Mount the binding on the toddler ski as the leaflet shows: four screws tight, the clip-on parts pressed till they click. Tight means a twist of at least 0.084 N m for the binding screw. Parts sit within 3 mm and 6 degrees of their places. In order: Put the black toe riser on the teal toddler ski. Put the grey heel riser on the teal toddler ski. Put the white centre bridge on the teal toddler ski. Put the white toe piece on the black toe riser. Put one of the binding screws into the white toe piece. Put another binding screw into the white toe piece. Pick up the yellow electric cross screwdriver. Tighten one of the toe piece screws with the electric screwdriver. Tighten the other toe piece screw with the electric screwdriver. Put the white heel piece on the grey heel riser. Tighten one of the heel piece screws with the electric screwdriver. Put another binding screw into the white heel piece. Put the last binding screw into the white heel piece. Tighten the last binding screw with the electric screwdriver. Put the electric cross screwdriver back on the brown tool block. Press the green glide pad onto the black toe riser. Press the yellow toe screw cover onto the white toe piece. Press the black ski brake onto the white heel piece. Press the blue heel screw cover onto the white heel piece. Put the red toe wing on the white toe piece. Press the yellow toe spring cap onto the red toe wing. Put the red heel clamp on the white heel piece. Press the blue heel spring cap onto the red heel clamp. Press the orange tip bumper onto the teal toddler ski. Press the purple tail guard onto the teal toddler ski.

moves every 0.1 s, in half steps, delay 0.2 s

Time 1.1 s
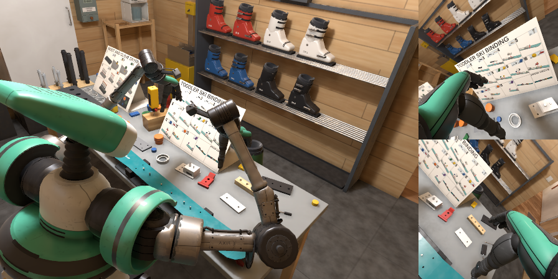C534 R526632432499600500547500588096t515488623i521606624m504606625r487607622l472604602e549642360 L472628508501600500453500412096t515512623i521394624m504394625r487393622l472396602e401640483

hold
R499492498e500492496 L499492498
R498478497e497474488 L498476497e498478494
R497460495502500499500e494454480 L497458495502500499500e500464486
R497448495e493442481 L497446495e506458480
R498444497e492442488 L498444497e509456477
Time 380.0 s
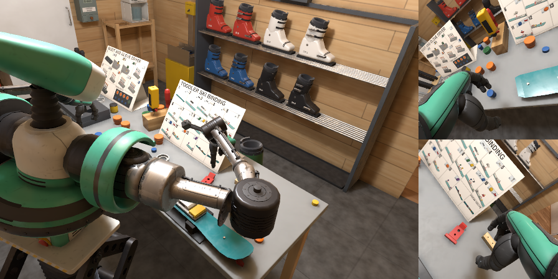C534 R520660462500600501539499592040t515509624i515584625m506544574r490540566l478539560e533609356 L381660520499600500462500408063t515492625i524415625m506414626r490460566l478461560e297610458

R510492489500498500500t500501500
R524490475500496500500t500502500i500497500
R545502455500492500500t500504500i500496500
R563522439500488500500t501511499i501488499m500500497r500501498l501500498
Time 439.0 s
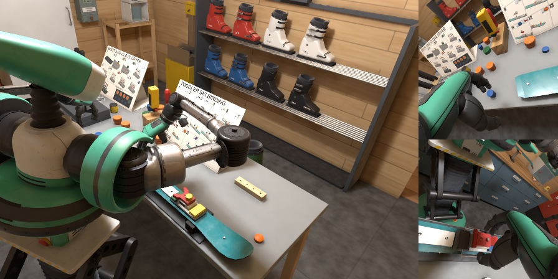C534 R461666476499600501407499464047t515516624i524578626m506578625r490540566l479539559e527614417 L381660520500600500462500408063t515492625i524415625m506414626r490460566l478461560e297610458

R533496493500538500500e524490444
R533496493500538500500e521488447
R533496493500538500500
R533496493500538500500
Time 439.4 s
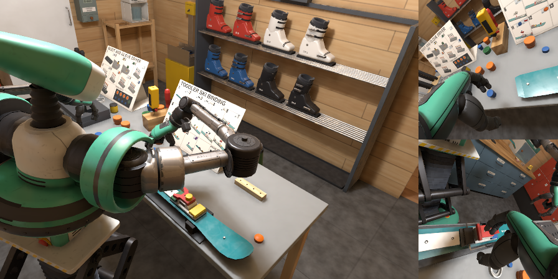C534 R468665474499600501400499492047t515516624i524578626m506578625r490540566l479539559e532613406 L381660520500600500462500408063t515492625i524415625m506414626r490460566l478461560e297610458

R532496491500538500500
R532496491500538500500
R535496492500538500500
R535496492500538500500
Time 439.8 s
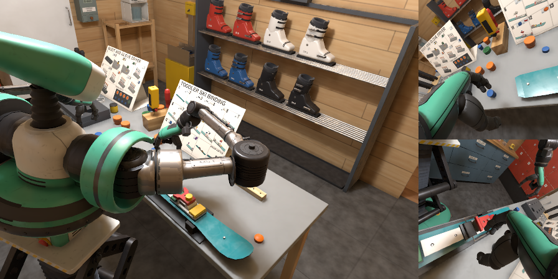C534 R475664472499600501402499520047t515516624i524578626m506578625r490540566l479539559e535612395 L381660520500600500462500408063t515492625i524415625m506414626r490460566l478461560e297610458

R532496491500538500500
R532496491500538500500
R533496493500538500500
R533496493500538500500
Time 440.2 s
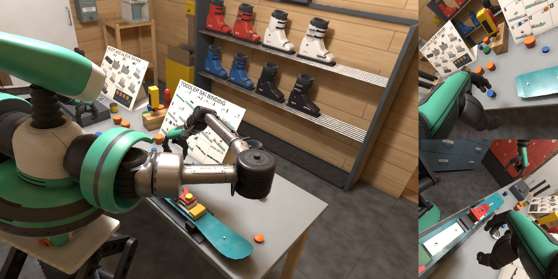C534 R482664471500600501411499546047t515516624i524578626m506578625r490540566l479539559e537611385 L381660520500600500462500408063t515492625i524415625m506414626r490460566l478461560e297610458

R533496493500538500500
R533496493498540501500
R532496491498540501500
R532496491500538500500
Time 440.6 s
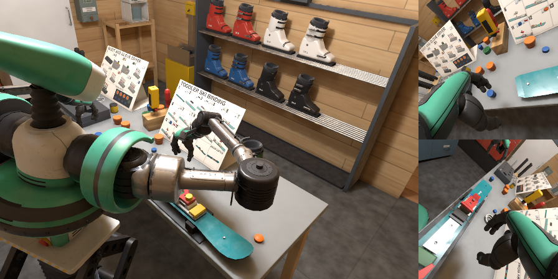C534 R489663469500600501428499569047t515516624i524578626m506578625r490540566l479539559e537611375 L381660520500600500462500408063t515492625i524415625m506414626r490460566l478461560e297610458

R533496493500538500500
R533498493500538500500
R532498491500538500500
R532496491500538500500
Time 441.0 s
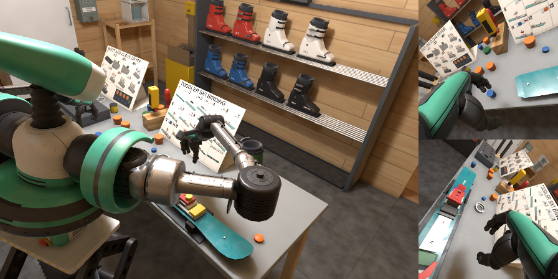C534 R496662468500600501450499587047t515516624i524578626m506578625r490540566l479539559e536610368 L381660520500600500462500408063t515492625i524415625m506414626r490460566l478461560e297610458

R533496493500538500500
R533496493500538500500
R533496493498538501500
R532496491498538501500
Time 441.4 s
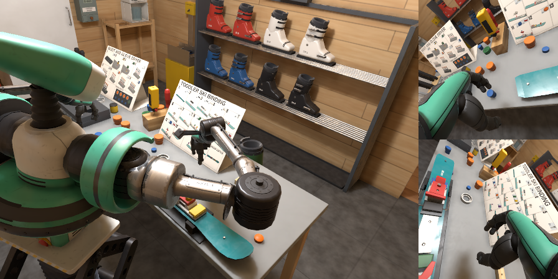C534 R503662466500600501476499597047t515516624i524578626m506578625r490540566l479539559e534610362 L381660520500600500462500408063t515492625i524415625m506414626r490460566l478461560e297610458

R532496491500538500500
R533496493500538500500
R533498493500538500500
R532498494500538500500
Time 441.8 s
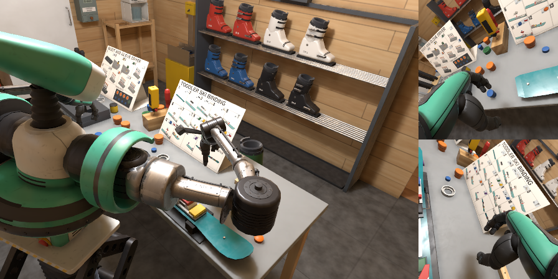C534 R510661465500600500504500600047t515516624i524578626m506578625r490540566l479539559e533610358 L381660520500600500462500408063t515492625i524415625m506414626r490460566l478461560e297610458

R529496493500534500500
R523496495498526501500
R514498496497518499500
R506500498
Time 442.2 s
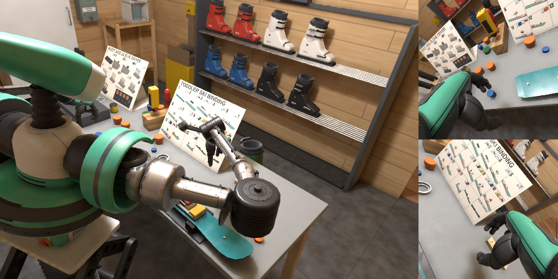C534 R517660463500600501531499595047t515516624i524578626m506578625r490540566l479539559e533610357 L381660520500600500462500408063t515492625i524415625m506414626r490460566l478461560e297610458

R502500499
hold
hold
hold
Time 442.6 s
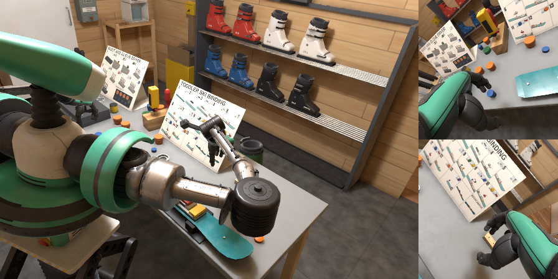C534 R519660463500600500538500592047t515516624i524578626m506578625r490540566l479539559e533610357 L381660520500600500462500408063t515492625i524415625m506414626r490460566l478461560e297610458

B500504493
B500510482
B499518468
B499525456
B500531445
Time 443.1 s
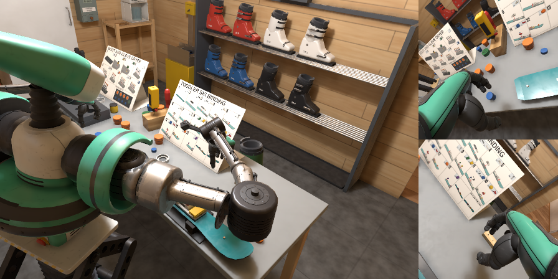C534 R519661459500600500541500591047t515516624i524578626m506578625r490540566l479539559e530610355 L384660522499600500458500409063t515492625i524415625m506414626r490460566l478461560e296610461

B500536436
B500540428
B501542423
B501543421
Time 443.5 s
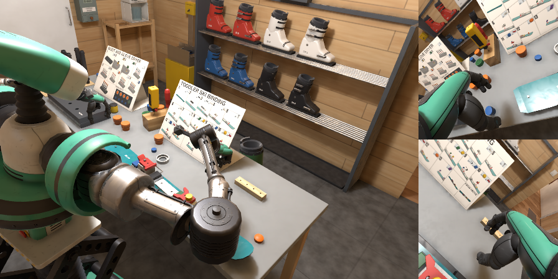C534 R516660446500600500556500583047t515516624i524578626m506578625r490540566l479539559e512610342 L393660530499600500444500417063t515492625i524415625m506414626r490460566l478461560e297610482

B500544422
B500542424
B501539429
B500535437
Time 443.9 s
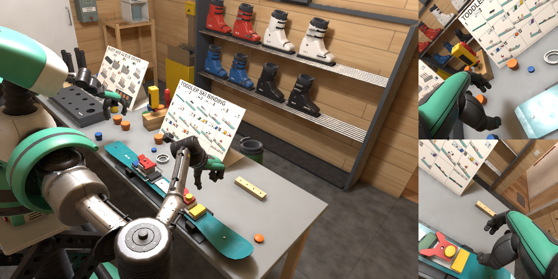C534 R509660428500600500573500568047t515516624i524578626m506578625r490540566l479539559e482610328 L408660538500600500427500432063t515492625i524415625m506414626r490460566l478461560e304610513

B500530447
B499523458
B499516471
B499508485
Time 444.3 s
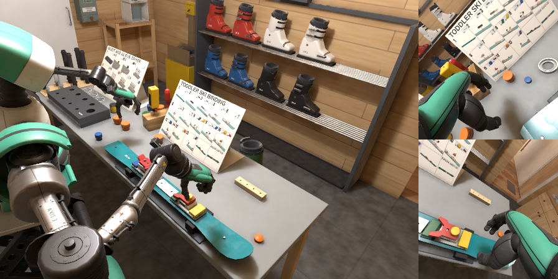C534 R501660416500600499584500554047t515516624i524578626m506578625r490540566l479539559e455610321 L421660542500600500416500446063t515492625i524415625m506414626r490460566l478461560e315610536

hold
hold
hold
hold
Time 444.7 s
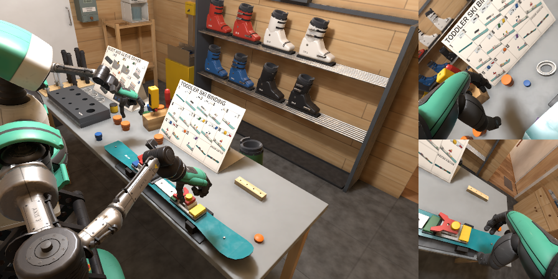C534 R499660413500600500586500551047t515516624i524578626m506578625r490540566l479539559e447610320 L424660542500600500414500449063t515492625i524415625m506414626r490460566l478461560e318610543

hold
hold
hold
Lt500501500i500501500m500501500
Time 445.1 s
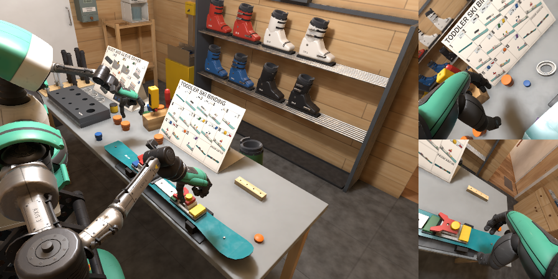C534 R499660413500600499586500551047t515516624i524578626m506578625r490540566l479539559e447610320 L424660542500600500414500449063t515492625i524415625m506414626r490460566l478461560e318610543

L507498496t500498500
L516502492t500493500i500504500m500504499r500500498l501500499
L533526484t500496500m500504500r500499500l501500500
L544554479t500496500i500503500m500503500
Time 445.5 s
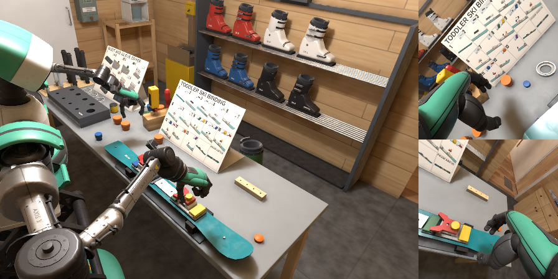C534 R499660413500600500586500551047t515516624i524578626m506578625r490540566l479539559e447610320 L425660541500600500414500449061t515491625i524415625m506415626r490460566l478461560e319610543

L552572474t500499500i500502500r500500501
L556576472m500501500
L556578469t500492499i500505500m500505499r500500498l500500499
L554578470t500496500m500505500r499500500l500501500
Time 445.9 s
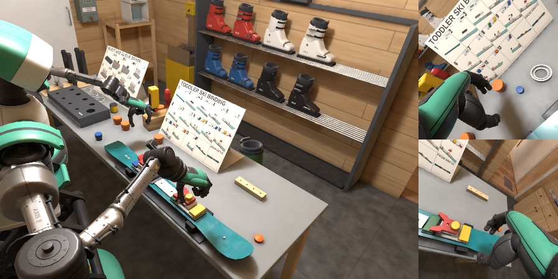C534 R499660413500600499586500551047t515516624i524578626m506578625r490540566l479539559e447610320 L434671537499600500414499449053t515487625i524419625m506419625r490460566l479461560e329614546

L549574473t500496500i500505500m500505500
L543566478t500497500i500505500m500504500r500500501l500500501e557530500
L529552486t500498500i500502500m500501500
L515534493t501491498i499504499m500504499r500500498l500499498
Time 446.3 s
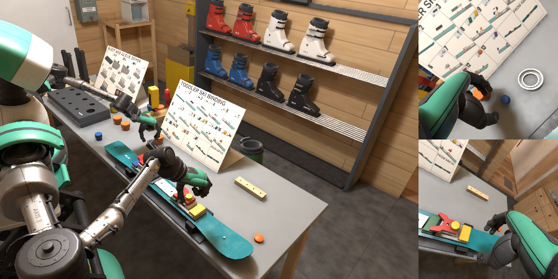C534 R499660413500600499586500551047t515516624i524578626m506578625r490540566l479539559e447610320 L445687531499600500414499449042t515482624i524425625m506424625r490460566l479461560e344622548

L503518498t500499500i500501500m500501500r500500499l500500499
Lt500493499i500505499m500504499r500500499l500500499
Lt499503501i500499501m500500501r500500501l500500501
hold
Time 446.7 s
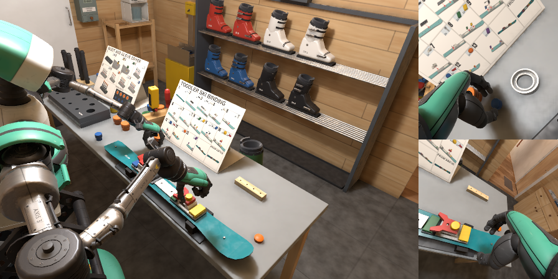C534 R499660413500600500586500551047t515516624i524578626m506578625r490540566l479539559e447610320 L448694530500600500414500449034t515476624i523428625m506427625r490460565l478461559e349625548

L498502501500502500500
L499506498t500502500
L499508498
L502510499
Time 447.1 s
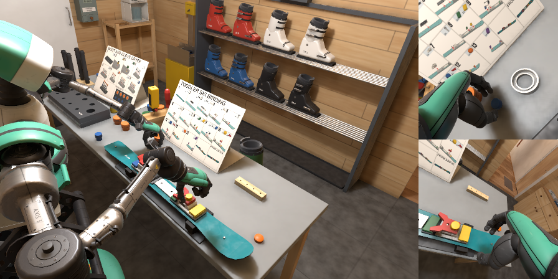C534 R499660413500600500586500551047t515516624i524578626m506578625r490540566l479539559e447610320 L448694530500600500414500450036t515478624i523427626m506427626r490460566l478461559e349625548

L500512500
L500512500
L500510500
L500510500
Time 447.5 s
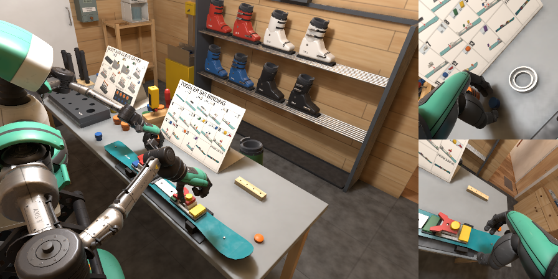C534 R499660413500600500586500551047t515516624i524578626m506578625r490540566l479539559e447610320 L448696530500600500414500450037t515479624i523427626m506427626r490460566l478461559e350626548

L500508500
L500506500
L500506500
L500506500
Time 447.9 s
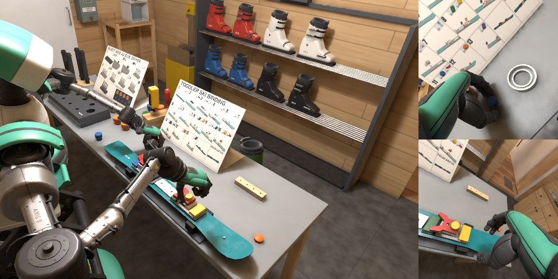C534 R499660413500600500586500551047t515516624i524578626m506578625r490540566l479539559e447610320 L448698530500600500414500450037t515479624i523427626m506427626r490460566l478461559e350627547

L498506501
L500500500i501500500
hold
L500500500i501500499
hold
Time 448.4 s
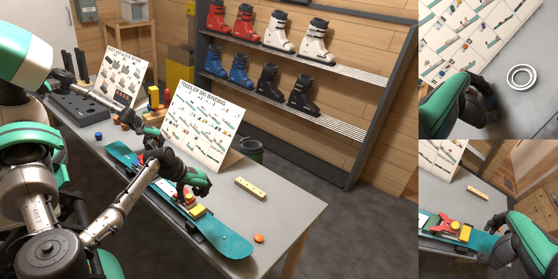C534 R499660413500600500586500551047t515516624i524578626m506578625r490540566l479539559e447610320 L448699530500600500414500450037t515479624i523427626m506427626r490460566l478461559e350628547

hold
hold
L498496501
L499494498t500498500i499501501m500503500
L500494500t500492500i499507501m500509500
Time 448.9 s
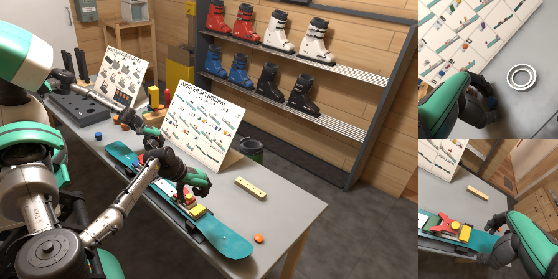C534 R499660413500600500586500551047t515516624i524578626m506578625r490540566l479539559e447610320 L448699530500600500414500450037t515479624i524428625m506427626r490460566l478461559e350628547

Lt500488500i500511500m500513500
Lt500489500i500513500m500512500
Lt500496500i500506500m500506500
Lt501496498i499501499m500502498
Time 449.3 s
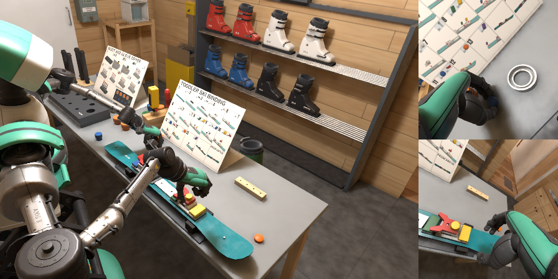C534 R499660413500600500586500551047t515516624i524578626m506578625r490540566l479539559e447610320 L448698530500600500414500450020t515471625i524435626m506437626r490460566l478461559e350627547

L499500498500502500500t501488496i499504498m500505497r500500498l501500498
Lt502480493i498507497m499508495r500500497
L500500500t502480494i499509497m499509496l501500497
Li498511497m500510496r500500497
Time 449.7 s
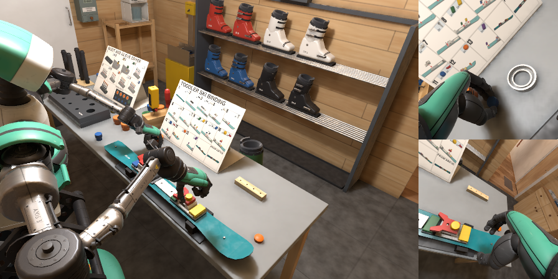C534 R499660413500600500586500551047t515516624i524578626m506578625r490540566l479539559e447610320 L448698530500600500413500450018t515470624i524437626m506438626r490460565l479461558e350627547

Lt501481494m500510496r500500497l501500498
Ll500500498
Lr500500497l500500498
L500498500
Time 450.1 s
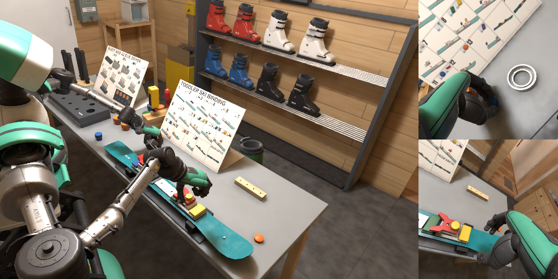C534 R499660413500600500586500551047t515516624i524578626m506578625r490540566l479539559e447610320 L448698530500600500413500450017t515469624i524437626m506439625r490460561l479461556e350627547

L500484500r500499497l500499498
L500466500
L500440500
L499418498r500499499l500499498
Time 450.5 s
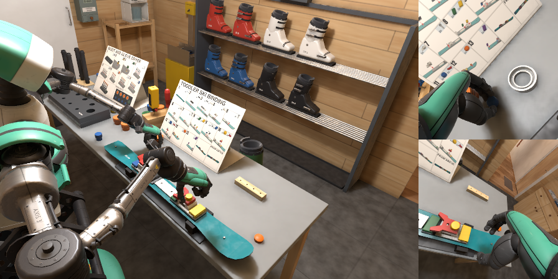C534 R499660413500600499586500551047t515516624i524578626m506578625r490540566l479539559e447610320 L448696530500600500413500451017t515469624i524437626m506439625r490460558l479460553e350627547

L500400488
L502400473
L501420442500498500500m500509496r499499499e519482504
L501448412e542490502
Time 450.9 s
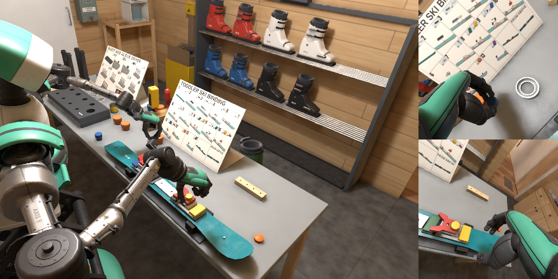C534 R499660413500600500586500551047t515516624i524578626m506578625r490540566l479539559e447610320 L448679528500600500413500451017t515469624i524437626m506439625r490459557l478459551e348622548

L501472393498500501500
L502486387
L502490387499500498500
L500492388499500498500
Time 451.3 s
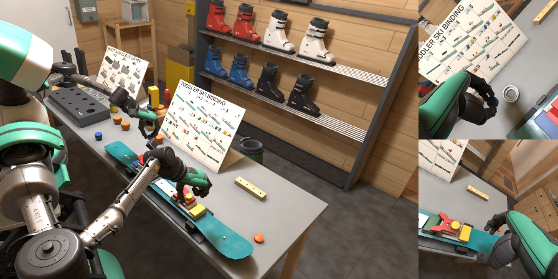C534 R499660413500600499586500551047t515516624i524578626m506578625r490540566l479539559e447610320 L448669510500600500413500450017t515469624i524437626m506439625r490458556l478459551e355620549

L499492394e585510474
L500494403
L499506432
L500518462
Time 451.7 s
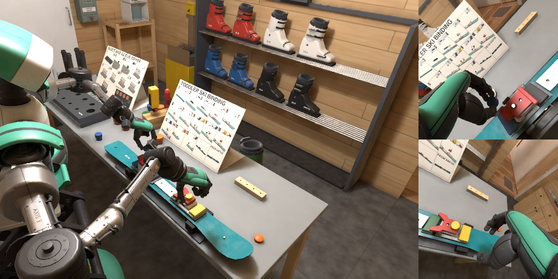C534 R499660413500600499586500551047t515516624i524578626m506578625r490540566l479539559e447610320 L448667488501600500414501450017t515469624i524437626m506439625r490458556l478459551e372624544

L499516487
hold
hold
hold
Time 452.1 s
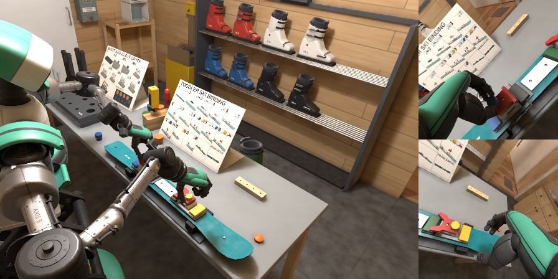C534 R499660413500600499586500551047t515516624i524578626m506578625r490540566l479539559e447610320 L448670480501600499414501450017t515469624i524437626m506439625r490458556l478459551e381626540

hold
L500504500
L498508501
L498512501
L498512501
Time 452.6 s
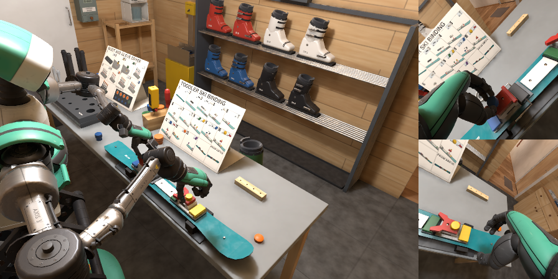C534 R499660413500600500586500551047t515516624i524578626m506578625r490540566l479539559e447610320 L448670480501600499413501450017t515469624i524437626m506439625r490458556l478459551e380626540

L500512500
L500510500t500482494i498512496m500508497r500499500
L500508500
L501508502
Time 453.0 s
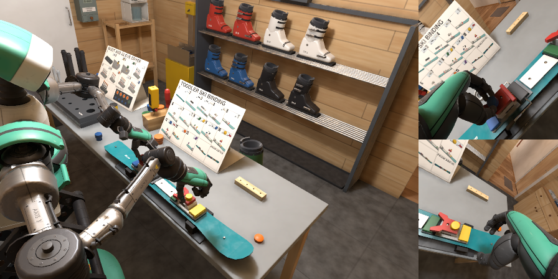C534 R499660413500600500586500551047t515516624i524578626m506578625r490540566l479539559e447610320 L448673480501600499413501450017t515469624i524437626m506439625r490458556l478459551e380628540

L501506502
L500508500
L500510500
L500512500
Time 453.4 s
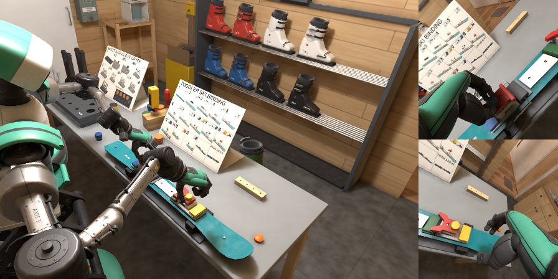C534 R499660413500600500586500551047t515516624i524578626m506578625r490540566l479539559e447610320 L448674480501600499413501450017t513470624i524438625m506439625r490457556l478459551e380628540

L500500500
Lt503481494i499510496
hold
hold
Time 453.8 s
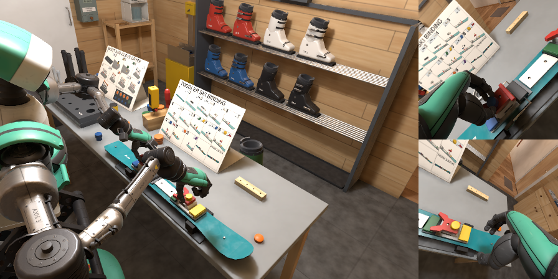C534 R499660413500600500586500551047t515516624i524578626m506578625r490540566l479539559e447610320 L448674480501600499413501450017t513470624i524438625m506439625r490457556l478459551e380628540

hold
hold
L500498500t504480494
hold
hold
L500496500
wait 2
L500500500
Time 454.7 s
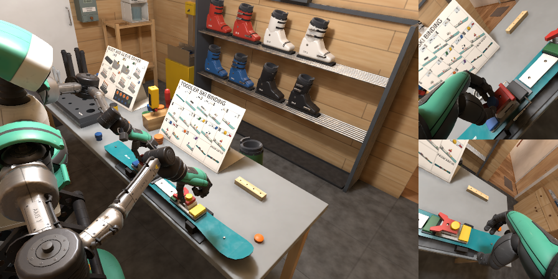C534 R499660413500600500586500551047t515516624i524578626m506578625r490540566l479539559e447610320 L448674480501600499413501450017t514470624i525438625m506439625r490457556l478459551e380628540

Lt503485496i498508498m500506498
L500500500t501495499i499503499m500502499
Lt500501500i500499500m500499500
Lt500501500i500499500m500499500
Lt500501500i500498500m500498500
Lt500502500i500498500m500498500
Lt500505500i500494500m500492500r500501501l500501501
Lt501506500i500494500m500492500r500502504l501502503
L500500500t501504500l501502505
Lt501501500i499498500r500502504
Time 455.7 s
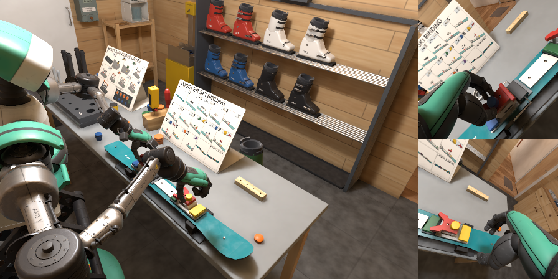C534 R499660413500600500586500551047t515516624i524578626m506578625r490540566l479539559e447610320 L448674480501600499413501450025t514474624i525434625m506435626r490457556l478459551e380628540

L500498500r500501505
L500490500l500500502
L500480500r500499503
L500476500r500500502l500500502
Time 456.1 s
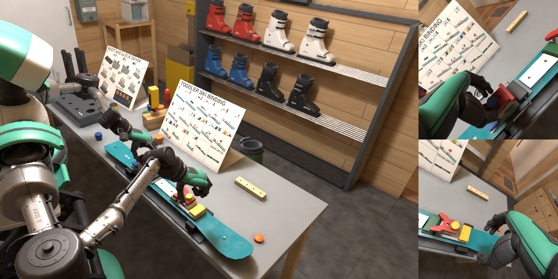C534 R499660413500600500586500551047t515516624i524578626m506578625r490540566l479539559e447610320 L448674480501600499413501450034t515478624i524429625m506429626r490460562l479461556e380629540

L500478500
L500486500r500500501l501500502
L500494500
hold
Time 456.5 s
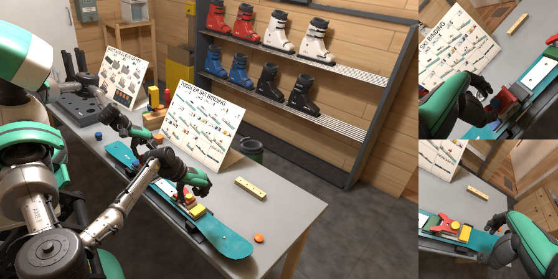C534 R499660413500600500586500551047t515516624i524578626m506578625r490540566l479539559e447610320 L448670480501600499413501450034t515478624i524429625m506429626r490460565l478461558e380627540

hold
R512494500 L499482503
R527490497i500499500m500499500 L496464509
R553506495 L485460536
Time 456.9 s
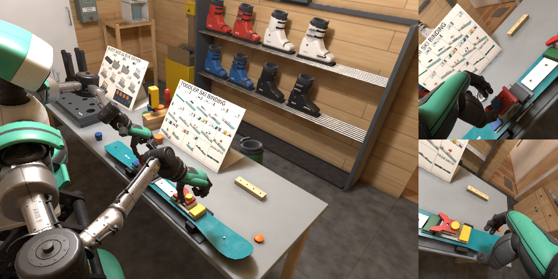C534 R499660413500600499586500551047t515516624i524578626m506578625r490540566l479539559e447610320 L448669480501600499413501450034t515478624i524429625m506429626r490460566l479461559e380627541

R577528494t500501500 L475468565e429472533
R589542495 L468480587e400472537
R594544495502502499500 L464492596e386476530
R597546493 L461498598e381478521
